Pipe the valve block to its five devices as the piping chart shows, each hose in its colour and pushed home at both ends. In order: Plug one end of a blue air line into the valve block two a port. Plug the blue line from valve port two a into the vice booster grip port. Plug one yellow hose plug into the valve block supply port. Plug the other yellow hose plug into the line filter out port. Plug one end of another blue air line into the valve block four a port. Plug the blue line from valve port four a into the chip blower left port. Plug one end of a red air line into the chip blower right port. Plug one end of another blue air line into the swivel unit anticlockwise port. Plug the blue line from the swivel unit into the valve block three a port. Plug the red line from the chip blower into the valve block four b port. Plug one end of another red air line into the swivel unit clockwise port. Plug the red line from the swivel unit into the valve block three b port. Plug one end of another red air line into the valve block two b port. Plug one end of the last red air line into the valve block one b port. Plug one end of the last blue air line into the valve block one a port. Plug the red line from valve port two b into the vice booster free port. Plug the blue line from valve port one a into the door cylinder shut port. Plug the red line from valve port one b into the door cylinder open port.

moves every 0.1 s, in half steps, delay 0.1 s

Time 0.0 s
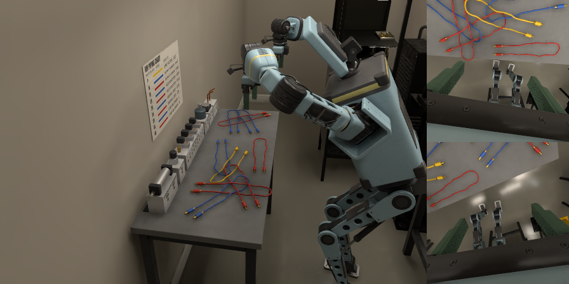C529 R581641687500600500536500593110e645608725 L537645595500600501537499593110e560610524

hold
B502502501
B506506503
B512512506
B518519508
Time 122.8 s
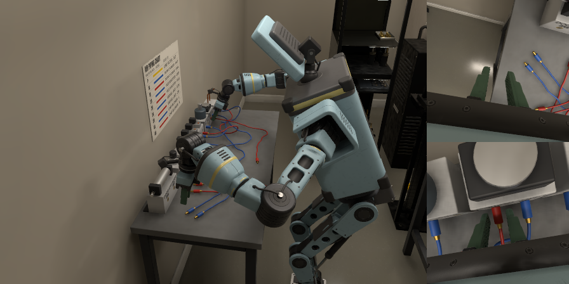C529 R495721722459591508521500598029e594660712 L471685487483598504521500598028e539659444

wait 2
R502496500
R506486499
R513470493500498502500
R521458485500494502500e526476512
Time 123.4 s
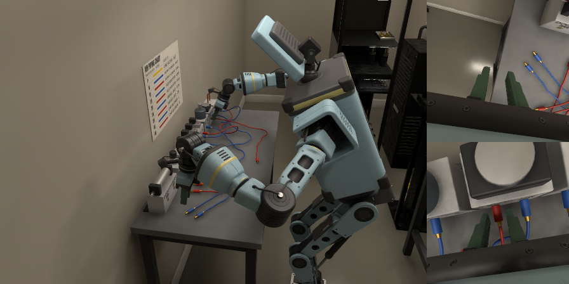C529 R496719721459591508521500598029e594659712 L471685488483598504521500598028e539659444

R529458466500486500500e534474513
R538466442500476498500e540478511
R543478420500464498500
R547492405500456500500
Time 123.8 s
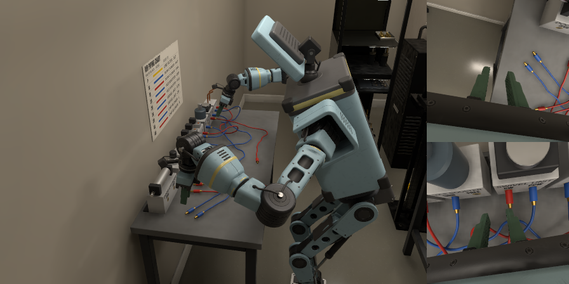C529 R503711712458591503507500600029e601655714 L471685488482598504521500598028e539659444

R549502396500452500500
R550504392498452500500
R550504390498450499500
R550504390500450498500
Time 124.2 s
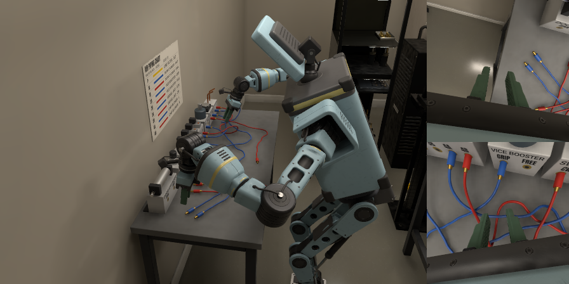C529 R513711690459591488473500596029e609653716 L471685488483598504521500598028e539659444

R549504392500450500500
R550504392500450500500
R550504390500450498500
R550504390500450498500e479506499
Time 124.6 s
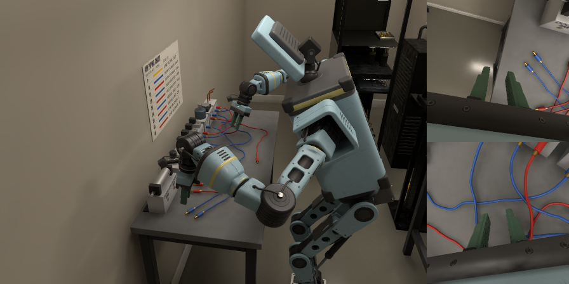C529 R524711666466591475440500580029e611653716 L471685488483598504521500598028e539659444

R550504392498450499500
R549502394498452500500
R550502392500452500500
R550504392500452500500
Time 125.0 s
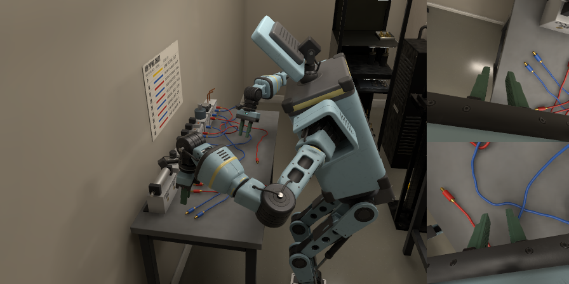C529 R535712643478591464415500553029e605656715 L471685488482598504521500598028e539659444

R549506396500452498500
R545512405500456498500
R537518421500464500500e440528473
R527526442500474500500
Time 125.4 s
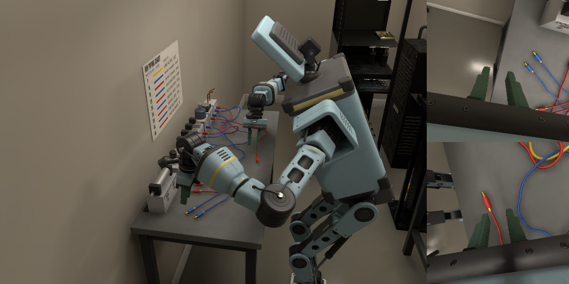C529 R545714621491591459402500521029e592663711 L471685488483598504521500598028e539659444

R516526465500484500500
R507524484
R501514498498498500500
R500506500
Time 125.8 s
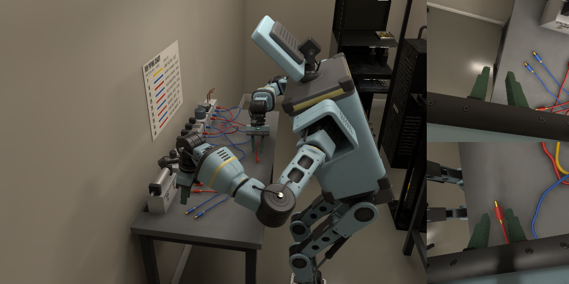C529 R548719615495591458401500511029e586667707 L471685488483598504521500598028e539659444

R500502500
hold
hold
R500510500500496500500
R501524498500494500500
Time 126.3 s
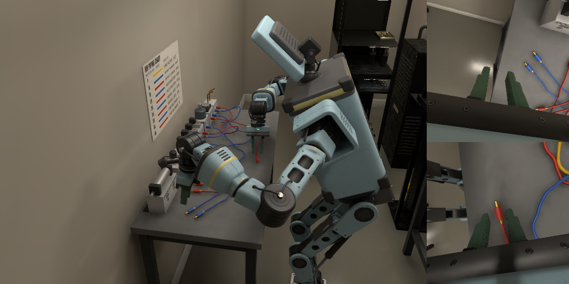C529 R548719615495591458401500511029e586668707 L471685488483598504521500598028e539659444

R501536498500492498500
R500542498501492498500
R500538500
R500524500500500502472
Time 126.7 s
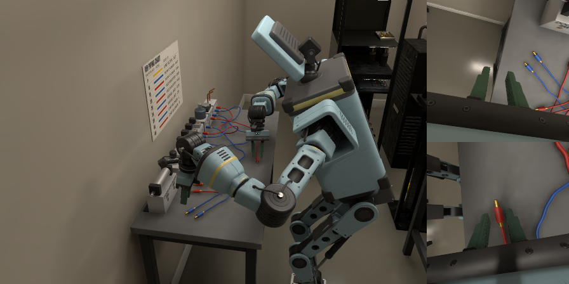C529 R548726614499591458400501506029e586671706 L471685488483598504521500598028e539659444

hold
R500502500500500500500
hold
hold
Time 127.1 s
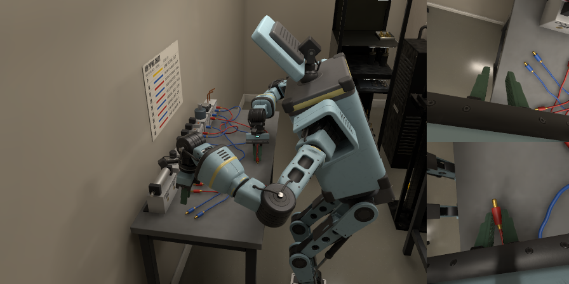C529 R548729615498591458400501505014e586672705 L471685488482598504521500598028e539659444

R500494500500506500500
R500482500500514500500
R498462500500524500500
R494446501500534500500
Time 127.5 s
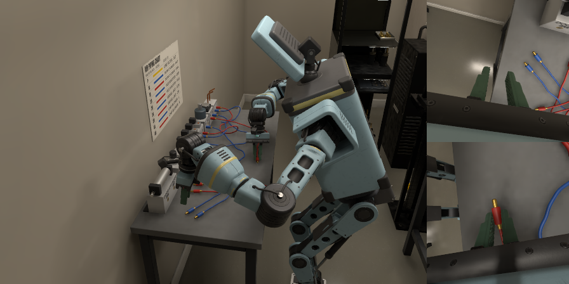C529 R548728615497591458401501510014e587672706 L471685488483598504521500598028e539659444

R484442510500544500500
R468446520500548500500
R447460535500550500500e502474510
R429476549500550500500
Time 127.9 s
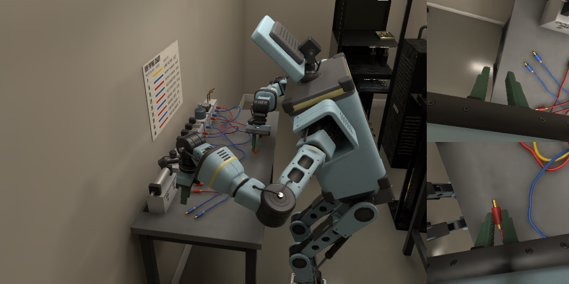C529 R545716617484591461408501539014e588668707 L471685487482598504521500598028e539659444

R417488559500550502500
R408492563500550502500
R406492563500550500500
R408492563500550500500
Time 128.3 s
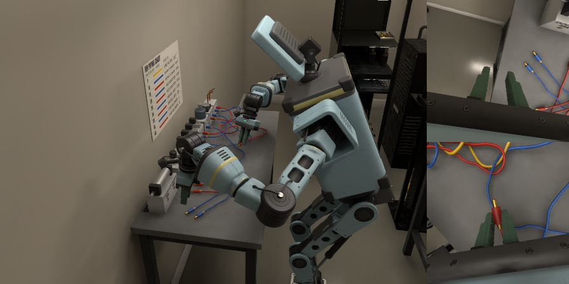C529 R528712629471591470429500570014e588665708 L471685488483598504521500598028e539659444

R408494565500550502500e478496493
R408494565500550502500e473496490
R411498560500550500500e465500484
R415502557500552502500
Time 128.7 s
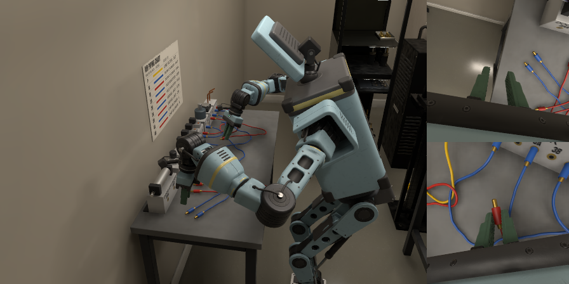C529 R508711642462591483460501592014e583665707 L471685488483598504521500598028e539659444

R430516545500552502500
R444528532502550500500
R459536520502546500500
R474540510500540502500
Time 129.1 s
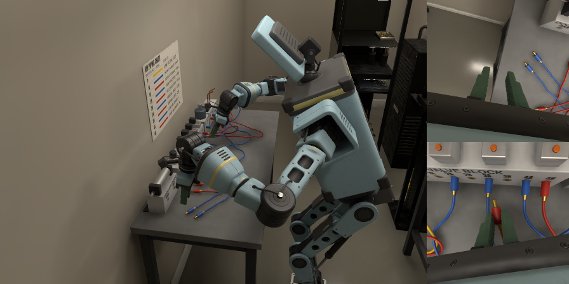C529 R492714653458591498497500600014e575667702 L471685488483598504521500598028e539659444

R484532504500530502500
R492520502500520500500
R498510499
hold
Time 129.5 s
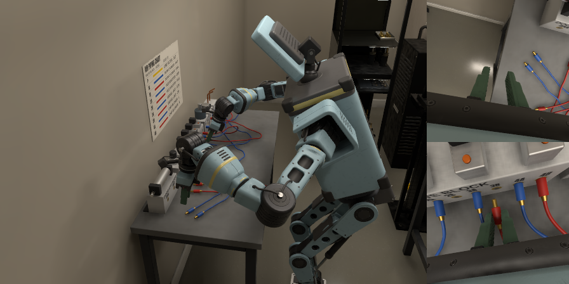C529 R488721654459591508521500598014e571671697 L471685488483598504521500598028e539659444

hold
hold
R495500505
R490500511
R488500511
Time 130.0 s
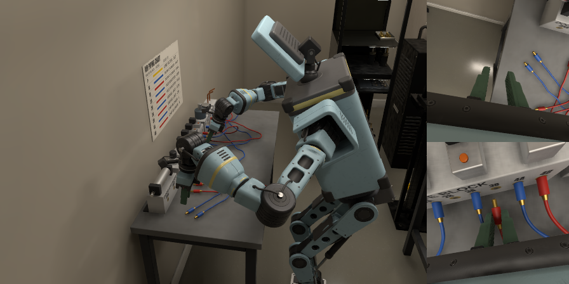C529 R487721654459591509521500598014e571672697 L471685488483598504521500598028e539659444

R490500509
R489500505
R488498503
R486498503
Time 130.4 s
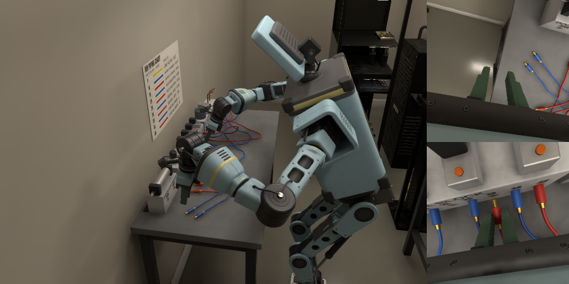C529 R485721656459591509521500598014e570672697 L471685488483598504521500598028e539659444

R484500504
R481500505501500504500
R473498506501500506500e488494495
R469498507501500506500
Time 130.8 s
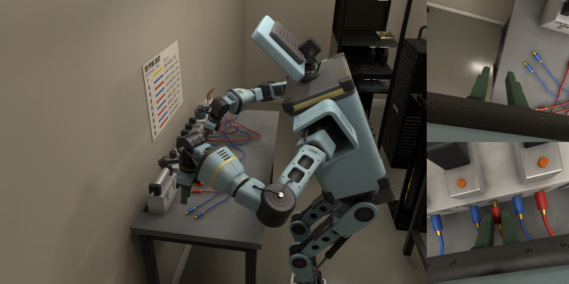C529 R482721657459591509521500598014e569672695 L471685488482598504521500598028e539659444

R465498508502500508500
R471498507
hold
hold
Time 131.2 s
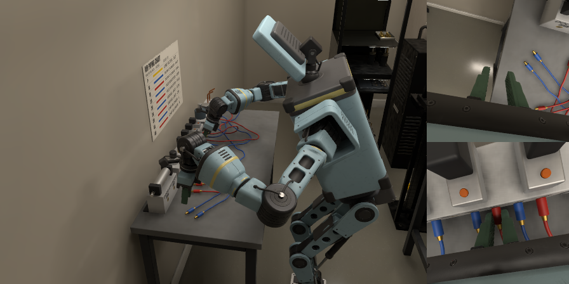C529 R481721657459591509521500598014e567671694 L472685487482598504521500598028e539659444

R484498504501502506500
R492498502500502502500
R498498500499500502500
R502498500499500502500
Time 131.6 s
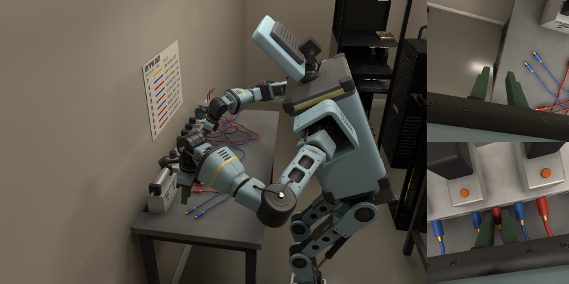C529 R481721657459591510522499598014e567671695 L471685487482598504521500598028e539659444

hold
R502498500500500500500
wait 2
R502498500500500500515
hold
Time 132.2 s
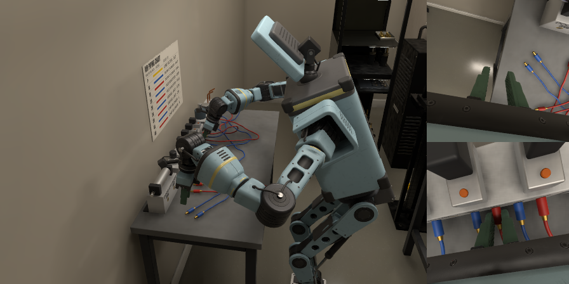C529 R481721657459591509521500598014e568671695 L471685488483598504521500598028e539659444

hold
hold
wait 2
R502496500
R504486499500500498500
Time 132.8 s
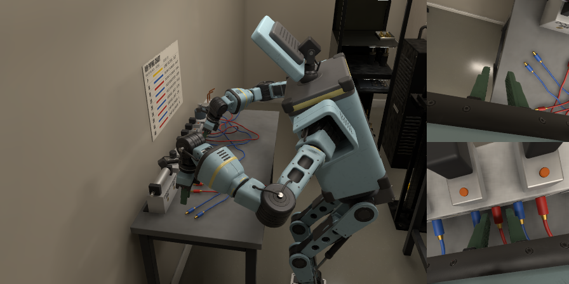C529 R481721657459591509521500598029e568671695 L471685488483598504521500598028e539659444

R509472494499498496500
R512460483499498494500
R512458462499496494500
R508464439499496494500
